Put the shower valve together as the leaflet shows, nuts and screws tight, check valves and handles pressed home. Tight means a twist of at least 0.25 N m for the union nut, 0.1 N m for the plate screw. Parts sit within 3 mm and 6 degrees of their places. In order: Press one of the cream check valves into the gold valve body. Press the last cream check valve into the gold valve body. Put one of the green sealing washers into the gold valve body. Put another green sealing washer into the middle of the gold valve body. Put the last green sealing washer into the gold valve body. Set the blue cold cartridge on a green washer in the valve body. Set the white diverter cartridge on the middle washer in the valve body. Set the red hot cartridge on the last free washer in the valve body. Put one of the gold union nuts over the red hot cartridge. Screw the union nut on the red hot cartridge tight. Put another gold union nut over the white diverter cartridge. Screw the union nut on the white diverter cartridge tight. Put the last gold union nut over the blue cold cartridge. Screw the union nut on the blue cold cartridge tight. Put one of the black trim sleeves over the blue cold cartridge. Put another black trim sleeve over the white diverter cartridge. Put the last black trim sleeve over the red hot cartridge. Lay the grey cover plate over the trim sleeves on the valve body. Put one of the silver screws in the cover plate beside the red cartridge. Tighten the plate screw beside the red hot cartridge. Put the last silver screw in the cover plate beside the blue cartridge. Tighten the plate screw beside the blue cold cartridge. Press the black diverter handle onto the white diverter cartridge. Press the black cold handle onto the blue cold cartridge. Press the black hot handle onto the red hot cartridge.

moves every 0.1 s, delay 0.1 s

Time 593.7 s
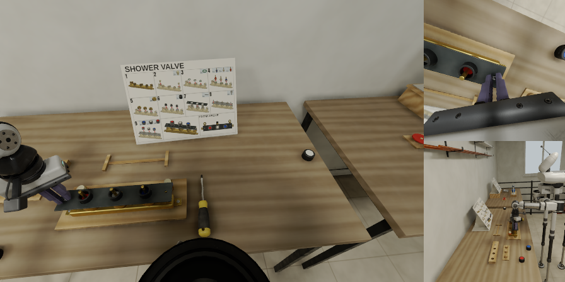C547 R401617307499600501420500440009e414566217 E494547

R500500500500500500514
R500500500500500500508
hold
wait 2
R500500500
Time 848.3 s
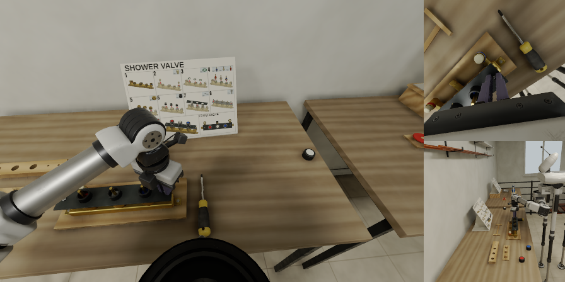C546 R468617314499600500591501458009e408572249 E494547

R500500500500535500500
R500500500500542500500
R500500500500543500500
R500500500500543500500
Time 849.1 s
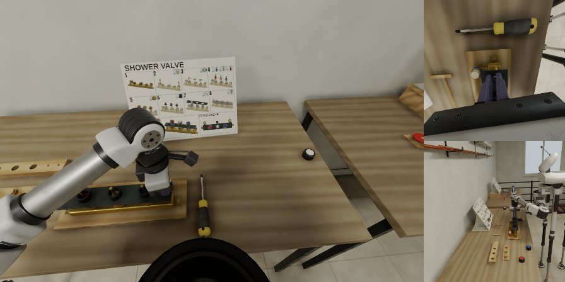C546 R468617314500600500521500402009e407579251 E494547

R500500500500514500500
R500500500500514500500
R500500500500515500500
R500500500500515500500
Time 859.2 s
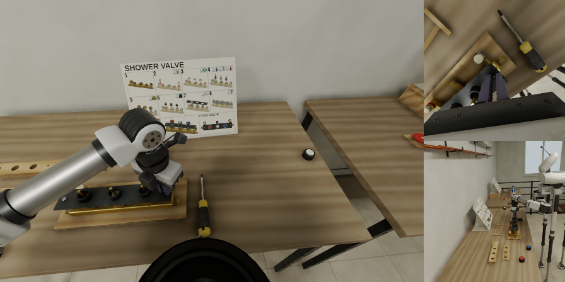C546 R468617314500600500590501457009e408568247 E494547

R500500500500522500500
R500500500500526500500
R500500500500527500500
R500500500500527500500
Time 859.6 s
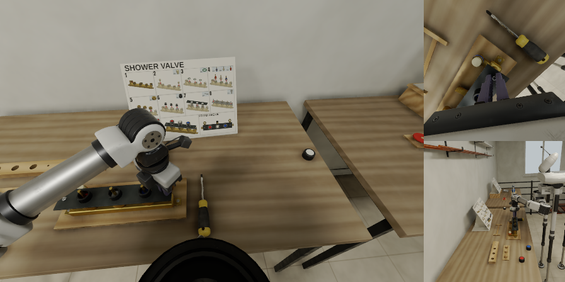C546 R468617314500600501577501437009e408570248 E494547

R500500500500524500500
R500500500500515500500
hold
hold
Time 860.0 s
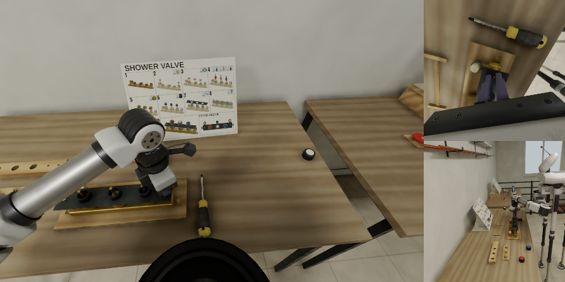C546 R468617314500600501555501416009e408573248 E494547

R500500500500500500514e500494498
R500500500500500500507e500494498
hold
hold
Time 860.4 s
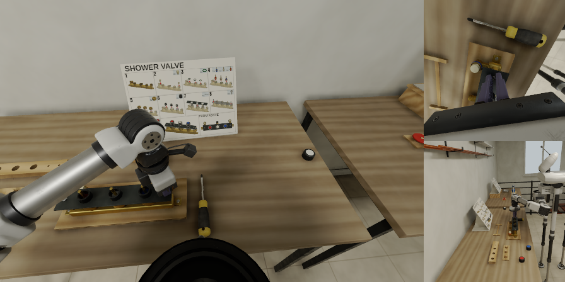C547 R468617313500600501555500416009e408572246 E494547

hold
hold
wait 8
R500500500500500500484
hold
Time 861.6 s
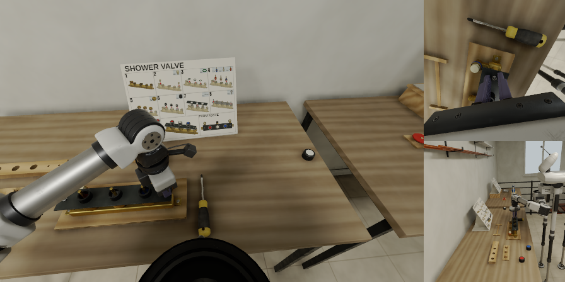C547 R468617313500600501555501416016e408572246 E494547

hold
hold
hold
R500500500500501500500
R500500500500503500500
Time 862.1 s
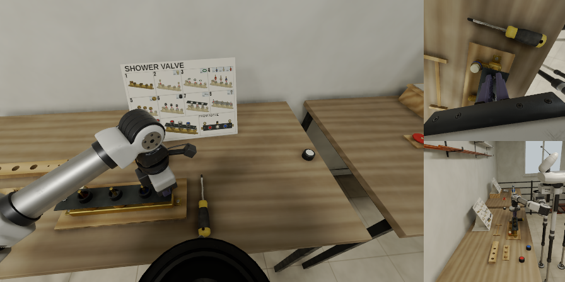C547 R468617313500600501555500416009e408572246 E494547

R500500500500503500500
R500500500500503500500
hold
R500500500500502500500
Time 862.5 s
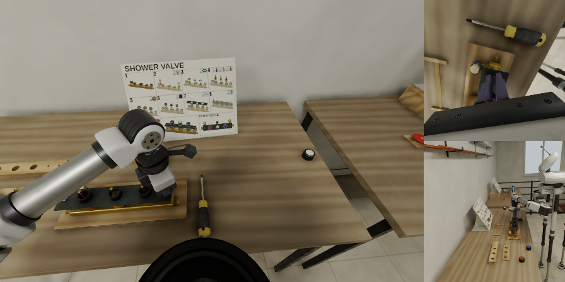C547 R468617313500600500552500415009e408573246 E494547

hold
R500500500500502500500
hold
hold
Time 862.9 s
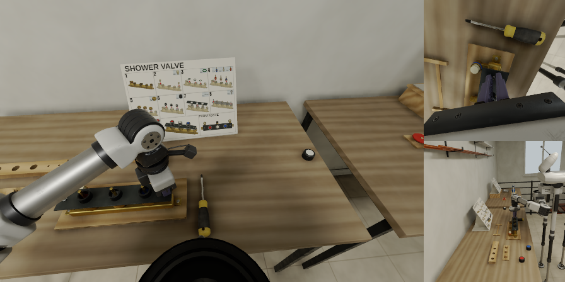C547 R468617313500600500551500414009e408573247 E494547

R500500500500502500500
R500500500500503500500
R500500500500503501500
R500500500500503501500
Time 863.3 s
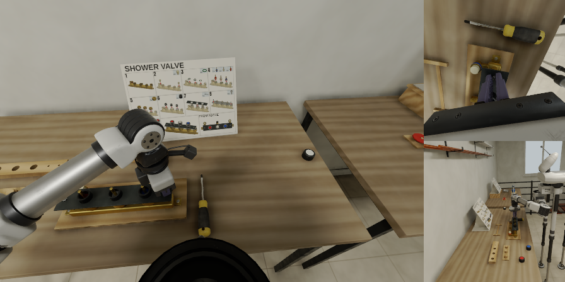C547 R468617313500600500548500413009e408573247 E494547

R500500500500504500500
hold
R500500500500503500500
R500500500500503500500
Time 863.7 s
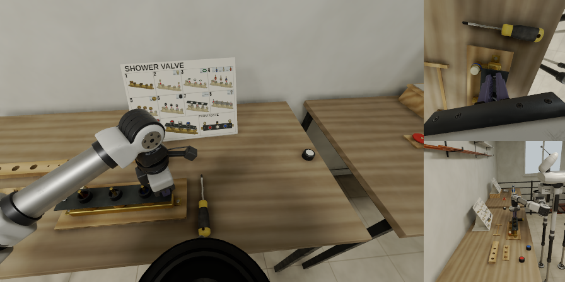C547 R468617313500600500545500411009e408573247 E494547

R500500500500503500500
R500500500501503500500
R500500500500503500500e500496498
R500500500500503500500e501490497
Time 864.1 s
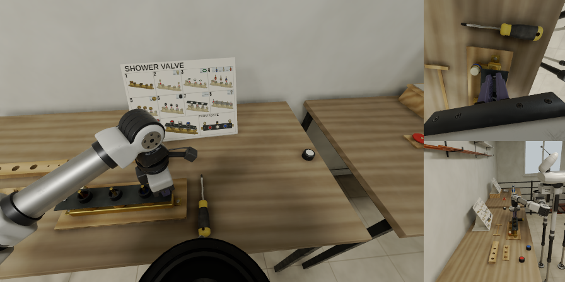C547 R468617313500600500541500409009e408573247 E494547

R500500500500503500500e501486496
R500500500500503501500e500488497
R500500500500503500500e501493499
R500500500500503500500
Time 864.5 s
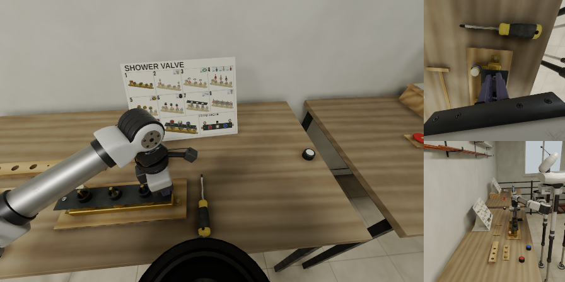C546 R468617314500600500537500407009e408568247 E494547

R500500500500503500500
R500500500500503500500
R500500500500503500500
R500500500500503500500
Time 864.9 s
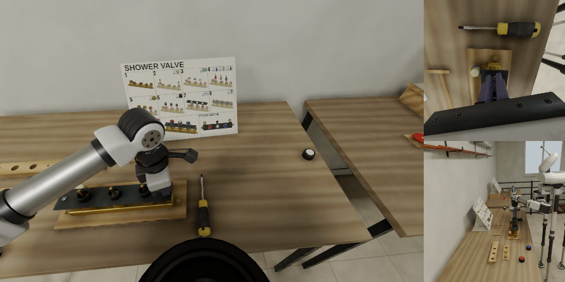C546 R468616314500600500533500406009e408568247 E494547

R500500500500503500500
R500500500500503500500
R500500500500503500500
R500500500500503500500
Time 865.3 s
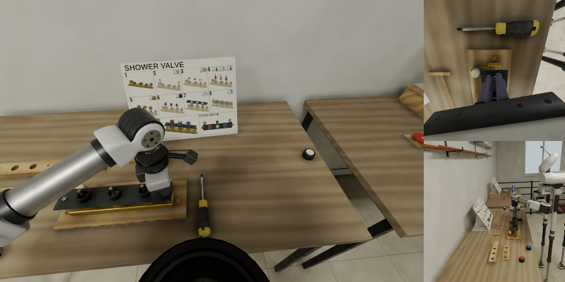C546 R468616314500600500529500404009e408568247 E494547

hold
hold
R500500500500503500500
R500500500500506500500
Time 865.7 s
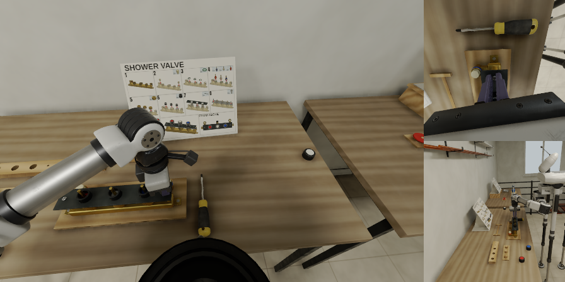C546 R468616314500600500526500403009e408568247 E494547

R500500500501508500500
R500500500501509500500
R500500500500509500500
R500500500499509500500
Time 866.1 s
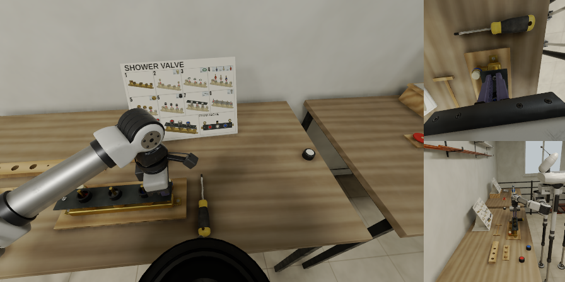C546 R468616314500600501516501401009e408570247 E494547

R500500500500508500500
R500500500500508500500
R500500500500509501500
R500500500500509501500
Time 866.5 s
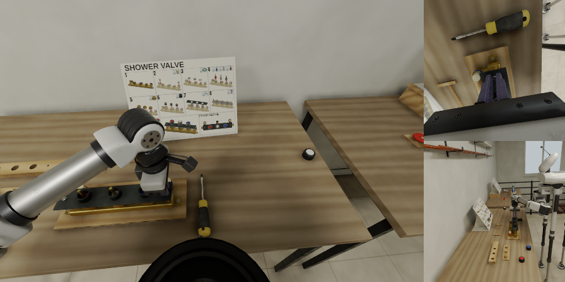C546 R468616314500600501507501400009e408570247 E494547

R500500500500497500500
hold
hold
hold
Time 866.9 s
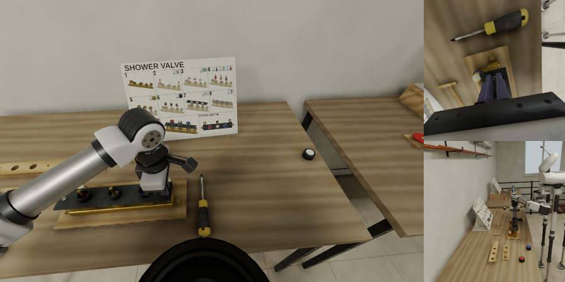C546 R468616314500600500504500400009e408570248 E494547

hold
R500500500500500500514
R500500500500500500511
hold
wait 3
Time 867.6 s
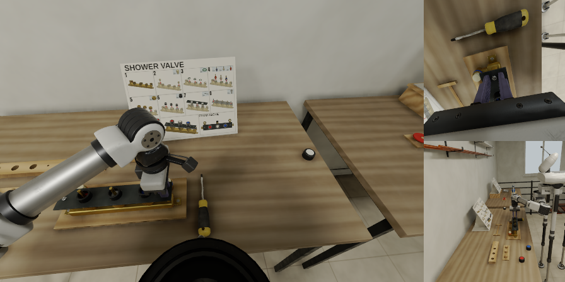C546 R468616314500600500505500400018e408570248 E494547

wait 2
R500494500
R501488500500500500506
R504481501
R509479503500501500511
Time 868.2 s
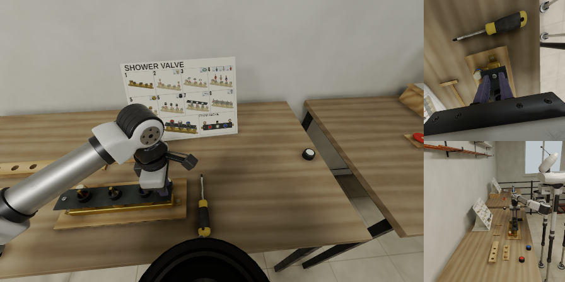C546 R468613314500600500505500400020e408569248 E494547

R520484509500504500500
R532491514500506500507
R543495518500507500500
R549496520500507500504
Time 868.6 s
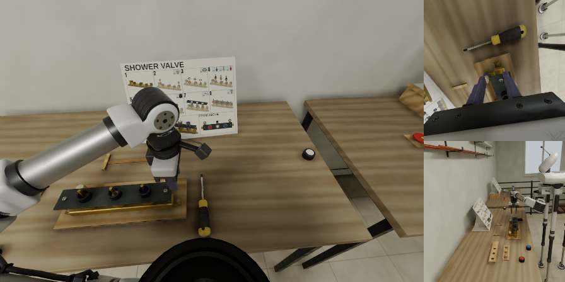C546 R478608318500600500499500400038e409563258 E494547

R551499521500507499500
R551501521500508499500
R551503520500508499500
R551504519500508500505
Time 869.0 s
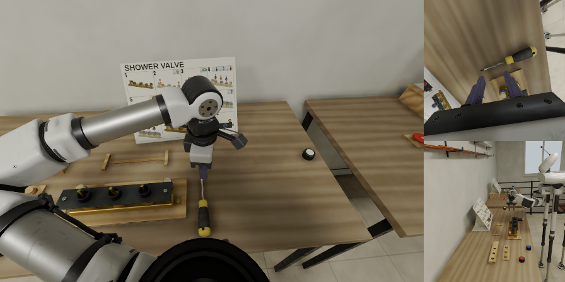C546 R498607326500600500488500401042e416557283 E494547

R551506519501507500500
R550506519501507500503
R550505519501508499500
R551504519500508499503
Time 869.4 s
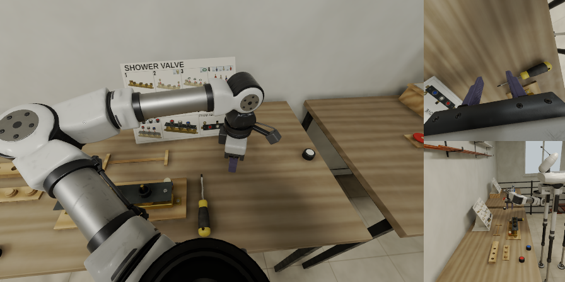C546 R519609334499600500478500402050e430554305 E494547

R551504519500508499500
R551505519500507500503
R550505519501508500500
R551505519501508500503
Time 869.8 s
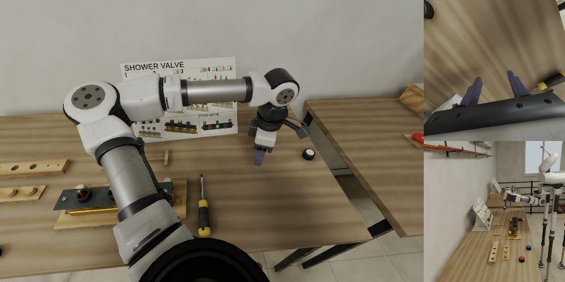C546 R540611341500600500468499405056e448553321 E494547

R551505519501508499500
R550506519500507499500
R549506519500507499500
R550506519500508500505
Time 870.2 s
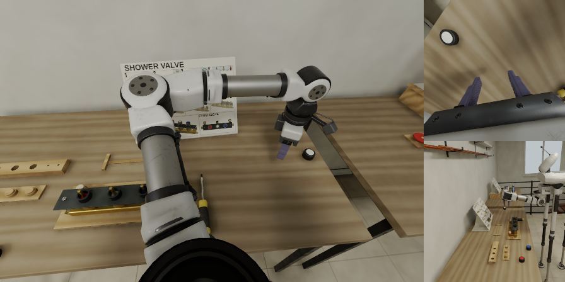C546 R558613347500600500459500409059e468554332 E494547

R550505519501508500500
R549505519501507499500
R543507517501507499500
R536511515501506499500
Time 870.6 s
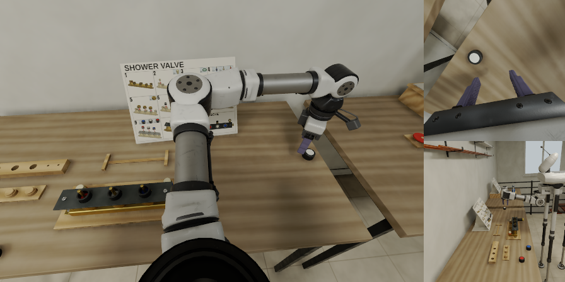C546 R580616355500600500449500414064e489557337 E494547

R527516512
R519520508500501500505
R512520505
R508518503
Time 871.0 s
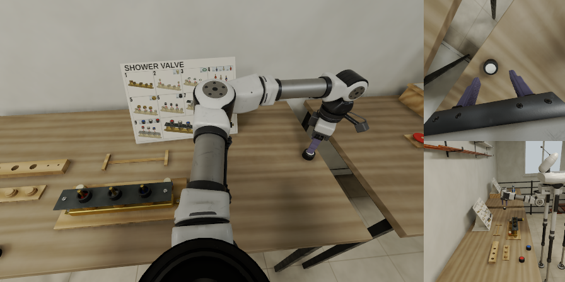C546 R590621359500600500445500416064e502561338 E494547

R505512503501500499497
R503507501
R501503501500500500500
hold
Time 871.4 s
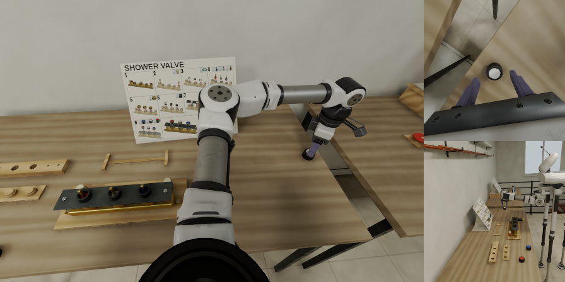C546 R592627360501600501445501416066e504564339 E494547

hold
R500500500
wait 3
R500503500500500500503
R500507500500500500494
R500511500
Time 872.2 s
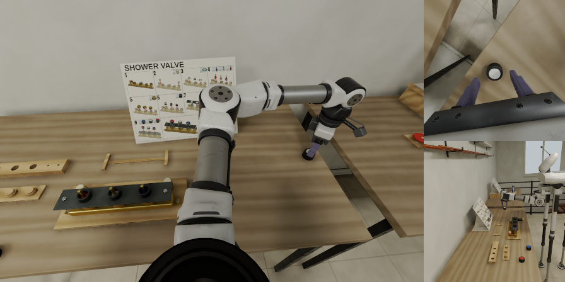C546 R593627360500600500445500416066e504565339 E494547

R500513499500500500490
R500513499
R500513500500500500492
R500512501
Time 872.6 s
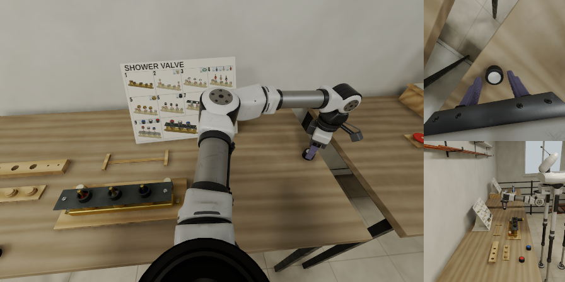C546 R592632360500600500445500416056e505567339 E494547

R500510500
R500507500
R500504500
R500502500
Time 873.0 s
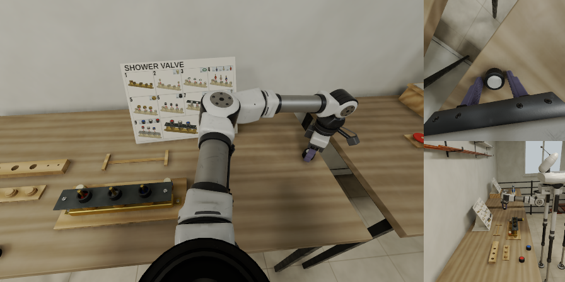C546 R593636360500600500445500416053e505569339 E494547

hold
R500500500500500500460
R500500500500500500460
R500500500500500500460
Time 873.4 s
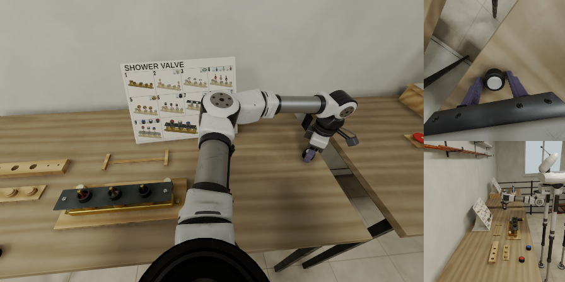C546 R593636360500600500445500416052e505569339 E494547

R500500500500500500460
R500500500500500500490
R500500500500500500490
R500500500500500500490
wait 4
R500494500
R499488500
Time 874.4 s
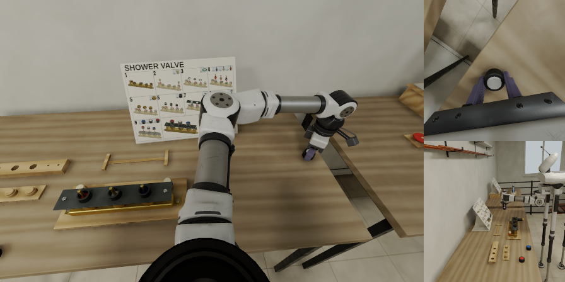C546 R593636360500600500445500416039e505569339 E494547

R498480500
R495475499
R486471496
R476470492
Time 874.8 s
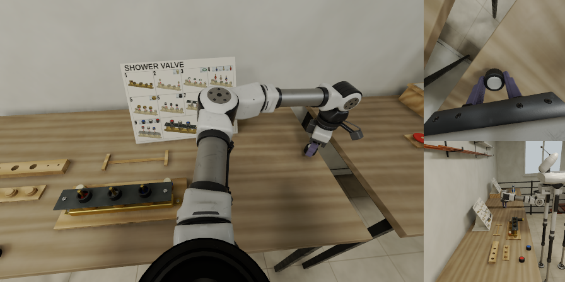C546 R591628360500600500445500416039e504566339 E494547

R466470490
R461469489
R458468489
R457467489
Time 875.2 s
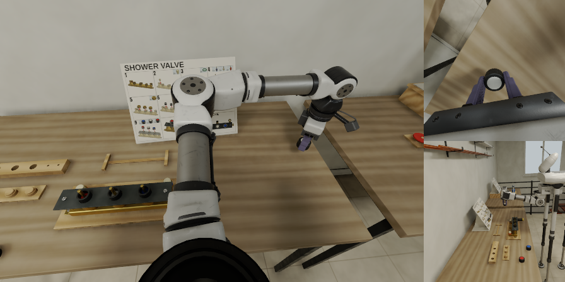C546 R577616356500600501445501417039e491558337 E494547

R456470487
R454475485
R453484483
R451492482e453500482
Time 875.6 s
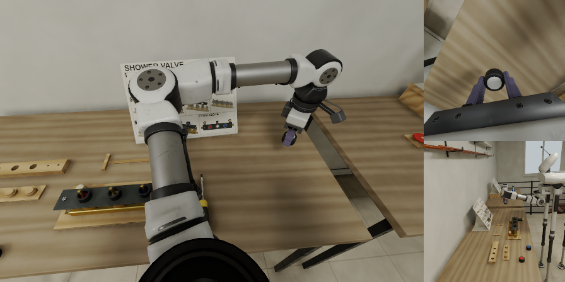C546 R562605351500600501445501417039e473552332 E494547

R450496481
R450496481
R450496481
R449496482
